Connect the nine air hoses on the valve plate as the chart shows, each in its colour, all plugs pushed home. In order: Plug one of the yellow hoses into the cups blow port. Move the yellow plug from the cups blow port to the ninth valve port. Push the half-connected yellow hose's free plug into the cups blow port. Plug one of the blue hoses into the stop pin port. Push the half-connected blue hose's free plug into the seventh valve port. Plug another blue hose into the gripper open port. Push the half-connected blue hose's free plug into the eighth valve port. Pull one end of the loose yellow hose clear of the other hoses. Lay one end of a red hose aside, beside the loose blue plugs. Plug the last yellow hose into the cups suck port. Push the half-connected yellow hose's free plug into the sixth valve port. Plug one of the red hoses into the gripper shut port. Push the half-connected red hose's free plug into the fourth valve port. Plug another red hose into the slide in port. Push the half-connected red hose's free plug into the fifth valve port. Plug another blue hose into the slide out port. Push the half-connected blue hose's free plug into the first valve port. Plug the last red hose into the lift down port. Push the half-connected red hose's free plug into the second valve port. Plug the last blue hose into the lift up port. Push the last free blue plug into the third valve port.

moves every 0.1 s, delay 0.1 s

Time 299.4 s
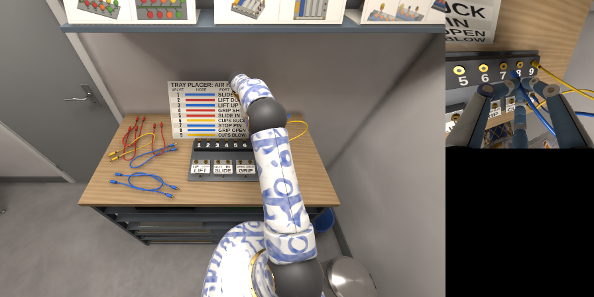C550 R541645411543590499582461458005t500491647i508507648m491506648e525568332 E500550

R498503502499501502500t500500499
R495510505495504507500
R494512506493504509500t500501499
R498508504495502505500t500502499
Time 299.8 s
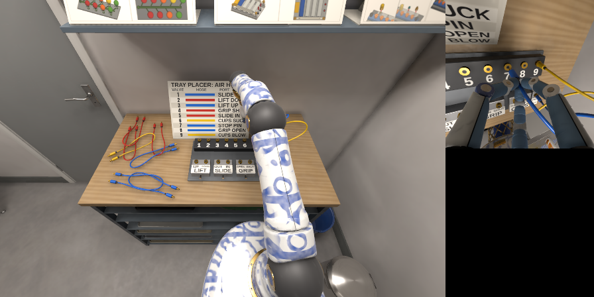C550 R540648412536593492583464457005t500489647i509506648m491505648e527575336 E500550

Rt500503499
Rt500504499
Rt500505499
Rt500505499
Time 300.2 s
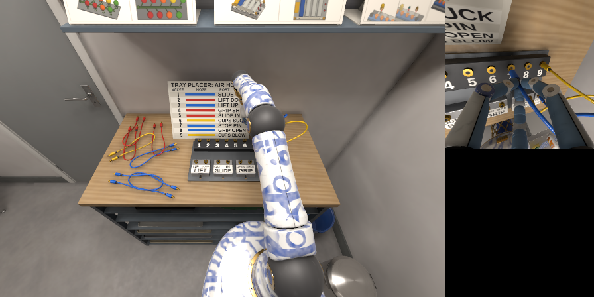C550 R539649413535593490583465457005t500490647i509506648m491505648e527577338 E500550

hold
hold
Rt500502499
Rt500500499
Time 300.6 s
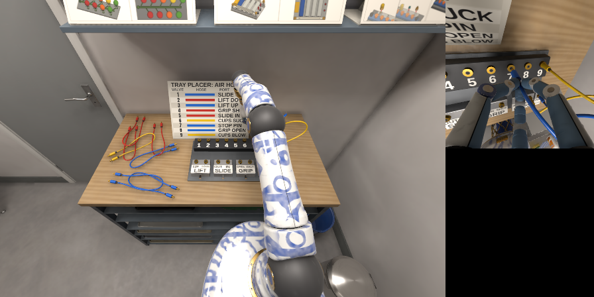C550 R540649413535593490583465457005t500491647i509507648m491506648e527577338 E500550

R500501499
R500504499t500499499
R501505499t500500499
R501506498t500501499
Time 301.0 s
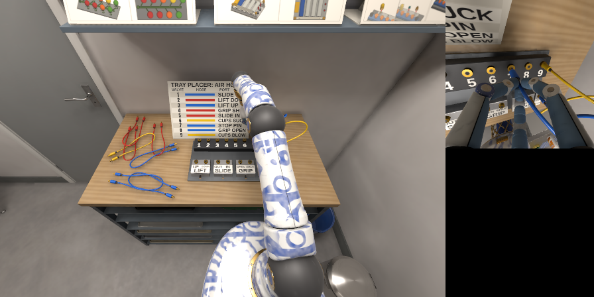C550 R540650412535593490583465457005t500489647i509506648m491505648e527577338 E500550

R502505497t500503499
R501504497t500504499
R501504498t500505499
R500503499t500506499
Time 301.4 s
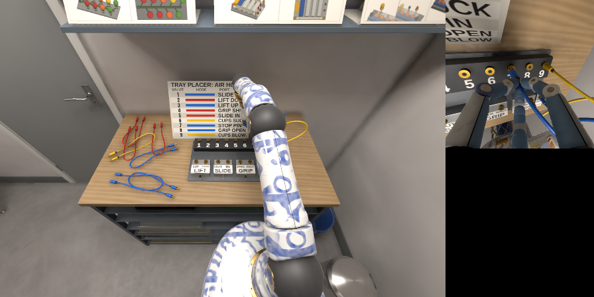C550 R540652411535593490583465457005t500490647i509506648m491505648e527576337 E500550

R501502499
hold
Rt500501499
Rt500500499
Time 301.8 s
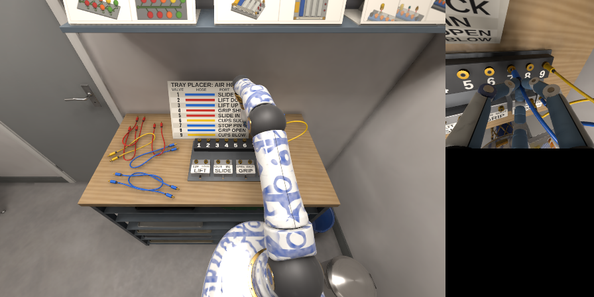C550 R540653411535593490583465457005t500491647i509507648m491506648e527576337 E500550

Rt500499500
hold
Rt500500499
hold
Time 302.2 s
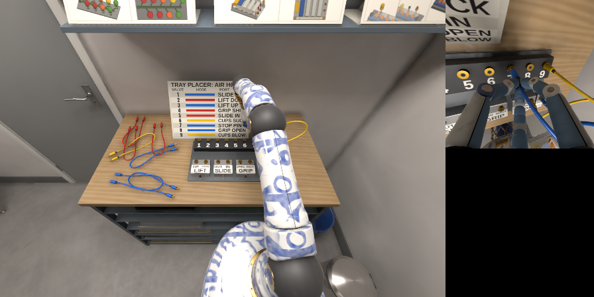C550 R540653411535593490583465457005t500490647i509506648m491505648e527576337 E500550

Rt500501498
R499497500t500502498
R499495499t500504498
R499496499t500505499
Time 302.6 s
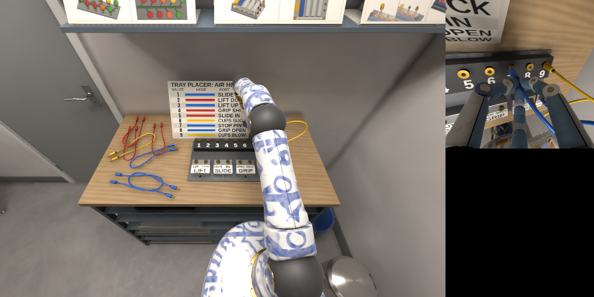C550 R540652411535593491583465457005t500489646i509506648m491505648e527575337 E500550

R500498499t500506499
R500499500t500507500
hold
Rt500502500
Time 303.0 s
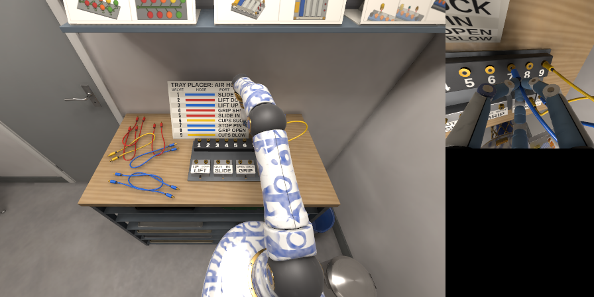C550 R540651411535593491583465457004t500492648i509507648m491507648e527575337 E500550

Rt500499499
Rt500498499
hold
hold
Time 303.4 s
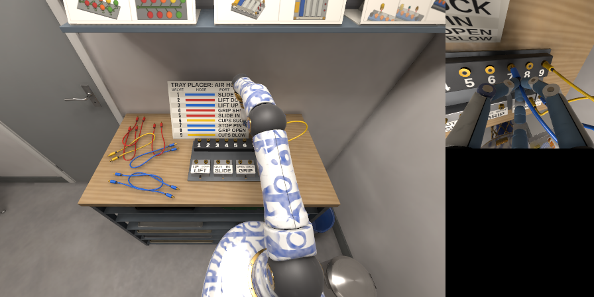C550 R540651411535593490583465457005t500490647i509505648m490506648e527575337 E500550

hold
R500500499
R500500496
R500501494
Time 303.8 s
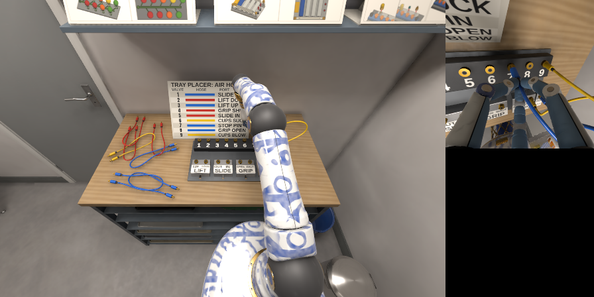C550 R540652410535593490583465457005t500490647i509505648m490506648e527574336 E500550

R501502495
R501503497
R501503498
R500503499
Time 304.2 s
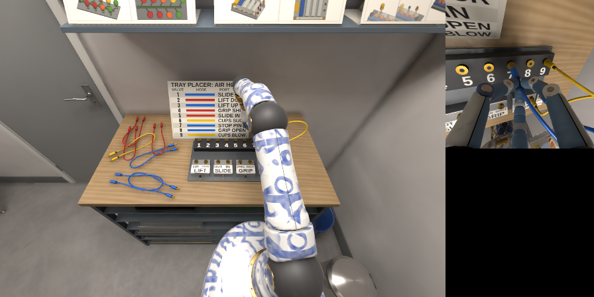C550 R540653409535593490583465457005t500490647i509505648m490506648e527573335 E500550

R500503500
R501502500
hold
hold
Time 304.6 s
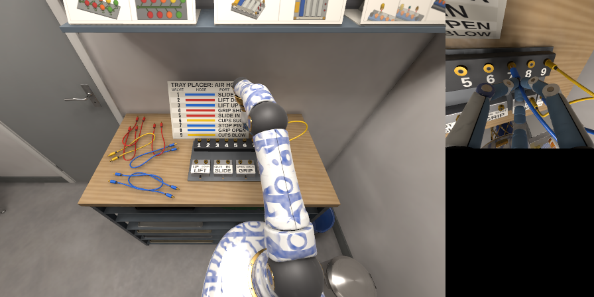C550 R540654409535593490583465457005t500490647i509505648m490506648e527573336 E500550

hold
R500501501
R499503503
R499507504
R500511505
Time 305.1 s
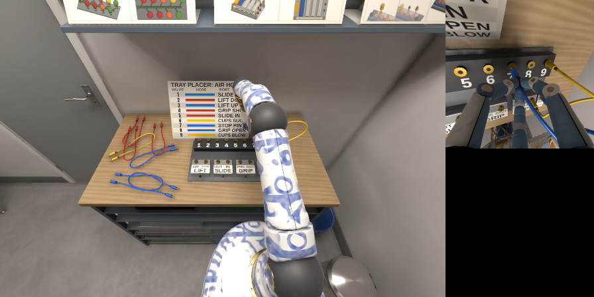C550 R540654409535593490583465457005t500490647i509505648m491506648e527575337 E500550

R500514503
R499516502e504508504
R499514500i497497499m503498499e504506503
R500511500i495495497m505496498e502504502
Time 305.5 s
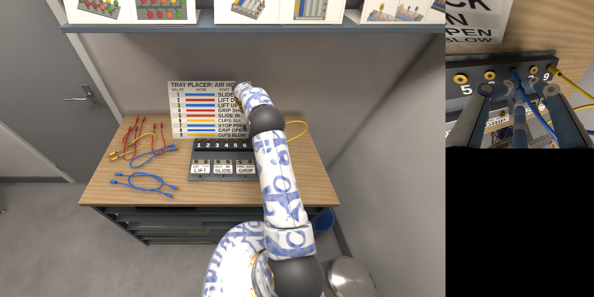C550 R540658411535593491583465457004t500493645i510507648m491506648e528578338 E500550

Rt500495503i492493495m507494496e500503502
R501509499t500492504i492492495m507492495
Rt500490505i492492495m507492495
R501505499t500489505m507492495
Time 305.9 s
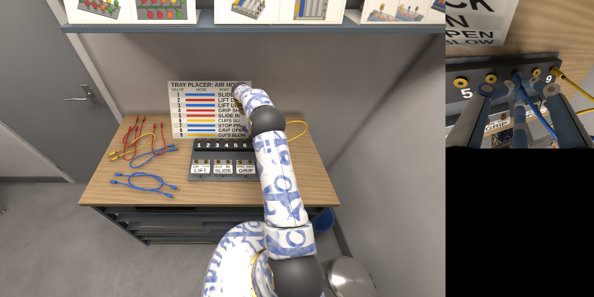C550 R540660411535593491583465457004t500492645i510505648m491505648e528578339 E500550

Rt500497501i500501498m499501499
R499504500t500491501i505505498m494505499
R498502499t500485501i510508498m489508499
R499500499t500483501i510507498m489508499
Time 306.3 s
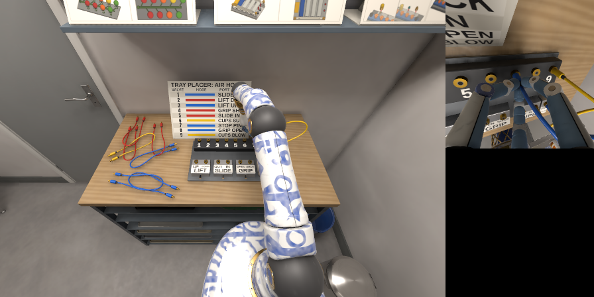C550 R540660411535593491583465457011t500487646i512507646m489506646e528578338 E500550

Rt500493500i506504500m494504500
Rt500501500i501501501m499501501
Ri499499501m501499501
R500499500
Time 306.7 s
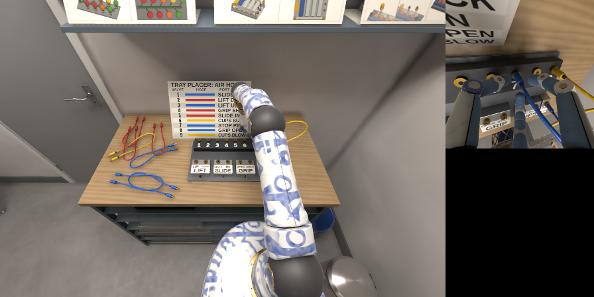C550 R539660411535593490583465457030t500477647i520512646m481512647e528578338 E500550

R501489500i499499500
R502476501
R501468500
R499467499
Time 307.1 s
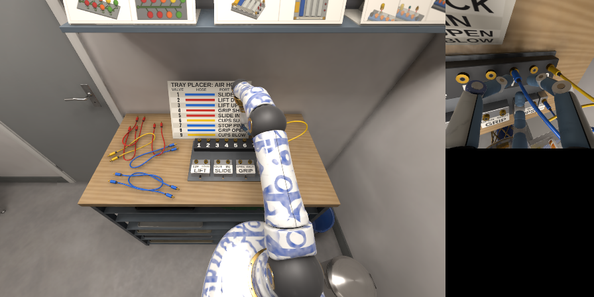C550 R540653411535593491583465457027t500479647i518511646m482511647e528575337 E500550

R499471499
R500478500
R500488501
R500496500
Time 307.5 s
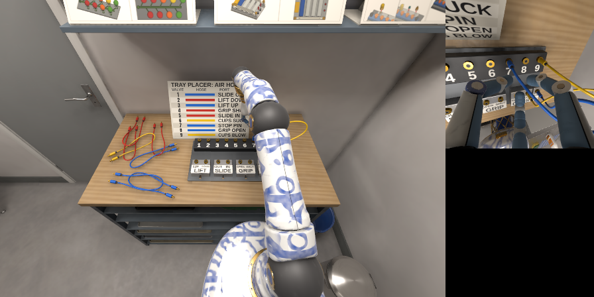C550 R540642411535593491583465457027t500479647i518511646m482511647e528573336 E500550

hold
hold
R484483500501498506500t500498500i502501500m498501500
R468467499502496512500
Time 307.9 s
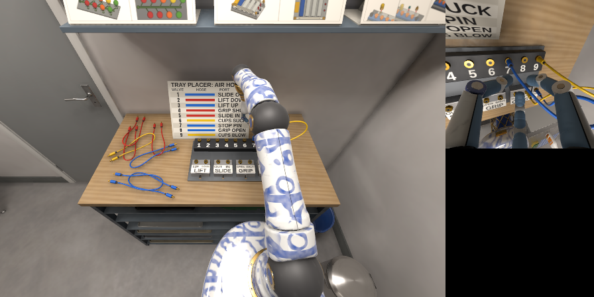C550 R537640411532594491585467458027t500478647i519511646m481511647e528572335 E500550

R460462491503495515500
R458467485503495517500
R456472480503494516500
R454478477503494514500
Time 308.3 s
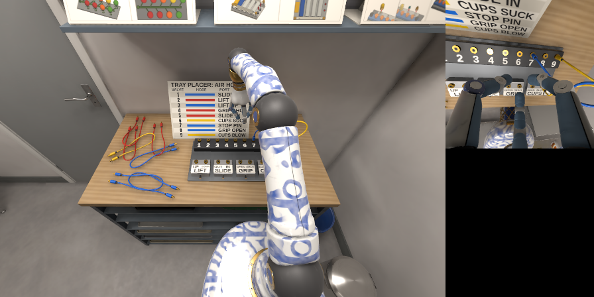C550 R519626406511599498593489464031t500477647i520512646m480512647e528559327 E500550

R452487475502495510500
R450495474501497506500
R449501474500497502500
R448503474500497501500
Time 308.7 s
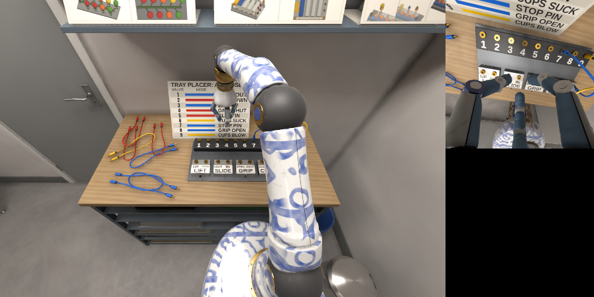C550 R498623395502600501595498470031t500477647i520512646m480512647e524551318 E500550

R448503475500497501500
R448503476499497500500e483501495
R448503476499497500500
R447504474500497500500
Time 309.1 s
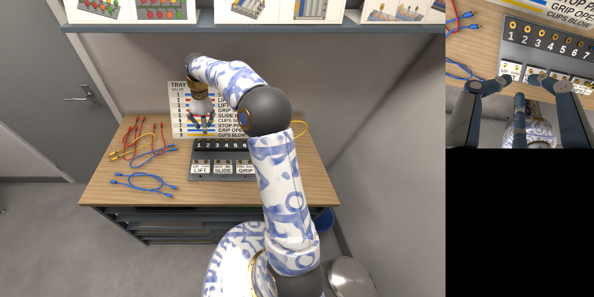C550 R476625385502600500596498474031t500477647i520512646m480512647e516551315 E500550

R446503471500497501500
R446502470500497501500
R449502472
R453503473500498500500
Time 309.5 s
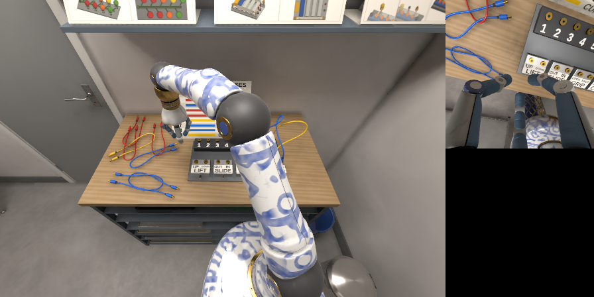C550 R453626373502600501597498477031t500477647i520512646m480512647e506552312 E500550

R461503478500497500500
R472503485
R485501493
hold
